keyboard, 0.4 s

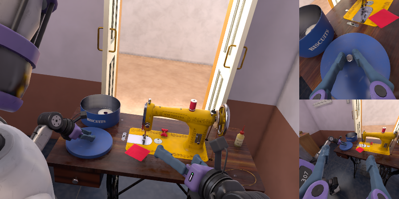R 118 406 465, -42 25 87, 86 40 30, 100. L -177 710 896, 59 64 49, 64 0 -77, 19. Camera 753, 6 49 87, 99 -12 0

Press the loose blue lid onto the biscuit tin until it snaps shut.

L> r57 s1 x19
